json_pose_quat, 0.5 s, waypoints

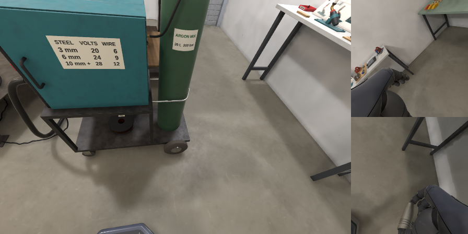R 231 -435 707, -31 23 -92, 74 -55 -39, 29, tips 15 17 124, 16 78 125, 6 45 63, -10 43 56, -22 42 50. L 439 202 1231, 0 0 -100, -99 17 0, 96, tips 15 12 123, 21 -106 124, 4 -106 125, -13 -107 122, -28 -104 102. Base. Camera 160 198 1193, 18 60 -78, 98 -14 12
{"right": {"position": [0.231, -0.435, 0.707], "rotation": [0.178, -0.876, -0.439, 0.090], "gripper": 0.029, "thumb": [0.015, 0.017, 0.124], "index": [0.016, 0.078, 0.125], "middle": [0.006, 0.045, 0.063], "ring": [-0.010, 0.043, 0.056], "little": [-0.022, 0.042, 0.050]}, "left": {"position": [0.439, 0.202, 1.231], "rotation": [0.001, 0.645, -0.764, 0.001], "gripper": 0.096, "thumb": [0.015, 0.012, 0.123], "index": [0.021, -0.106, 0.124], "middle": [0.004, -0.106, 0.125], "ring": [-0.013, -0.107, 0.122], "little": [-0.028, -0.104, 0.102]}, "base": [0.000, 0.000, 0.000]}

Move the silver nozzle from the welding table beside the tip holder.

{"right": {"gripper": 0.014, "thumb": [0.015, 0.026, 0.123], "index": [0.016, 0.068, 0.124]}, "left": {"position": [0.440, 0.202, 1.231]}, "base": [0.142, 0.018, -0.005]}
